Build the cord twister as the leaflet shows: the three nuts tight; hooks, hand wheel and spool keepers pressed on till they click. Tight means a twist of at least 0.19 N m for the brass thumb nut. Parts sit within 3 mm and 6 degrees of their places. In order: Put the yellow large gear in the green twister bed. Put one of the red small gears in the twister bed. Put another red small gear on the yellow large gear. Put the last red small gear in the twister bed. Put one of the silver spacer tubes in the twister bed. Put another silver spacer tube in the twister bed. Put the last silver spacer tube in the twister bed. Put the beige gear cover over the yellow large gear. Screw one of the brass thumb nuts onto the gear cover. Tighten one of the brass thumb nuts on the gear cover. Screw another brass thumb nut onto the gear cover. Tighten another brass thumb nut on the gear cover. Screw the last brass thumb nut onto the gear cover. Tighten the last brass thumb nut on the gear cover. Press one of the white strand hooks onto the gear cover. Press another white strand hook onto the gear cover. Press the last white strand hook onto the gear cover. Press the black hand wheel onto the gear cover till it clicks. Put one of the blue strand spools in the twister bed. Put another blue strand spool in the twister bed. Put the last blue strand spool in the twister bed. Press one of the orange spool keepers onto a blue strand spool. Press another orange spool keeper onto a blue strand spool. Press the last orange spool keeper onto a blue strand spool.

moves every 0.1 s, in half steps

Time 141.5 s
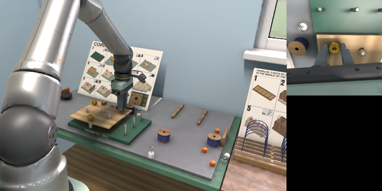C521 R481609494500600500474500403029e447497430

R500500500500394500500
R500500500500394500500
R500500500500394500500
R500500500500394500500
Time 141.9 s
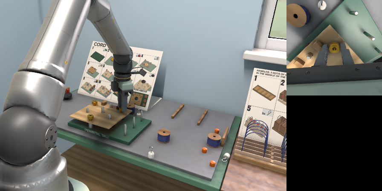C521 R481609495500600500554500416029e455496427

R500500500500394500500
R500500500498396501500e526500492
R500500500498396501500
R500500500500394500500
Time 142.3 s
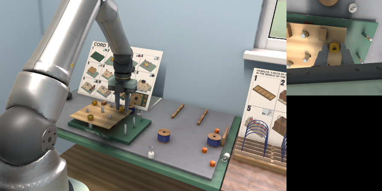C521 R481609495500600500598500482029e462495425

R502500499500394500500
R500500500500394500500
R500500500500394500500
R500500500500394500500
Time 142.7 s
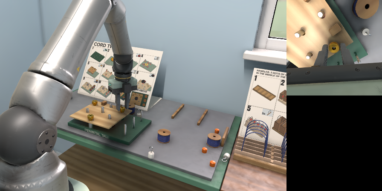C521 R481609494500600500580500560029e470496423

R500500500500394500500
R500500500500396500500
R500500500500396500500
R500502500500394500500
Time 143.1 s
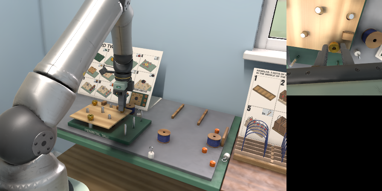C521 R481609495500600500511500599029e477498421

R500500500500394500500
R500500500500394500500
R500500500500394500500
R500500500500402500500
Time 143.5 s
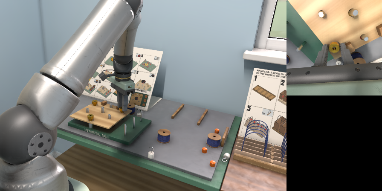C521 R481609495500600500434500576029e485500419

R500500500500440500500
hold
hold
hold
R500500500500500500471
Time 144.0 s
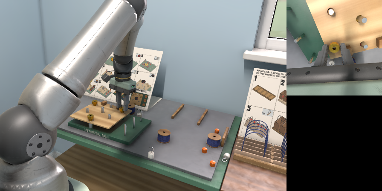C521 R481609494500600500423500563029e487502419

hold
hold
hold
R500500500500524500500
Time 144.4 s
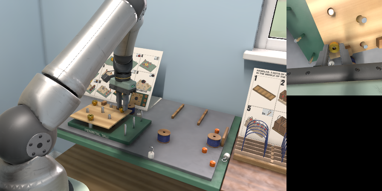C521 R481609495500600500424500565024e487502419

R500500500500566500500
R500500500500592500500
R500500500500600500500
R500500500500600500500
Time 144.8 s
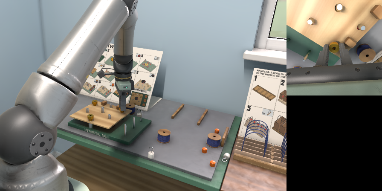C521 R481609494500600500484500599024e482499420

R500500500500600500500
R500500500502600499500
R500500500502600499500
R500500500500602500500
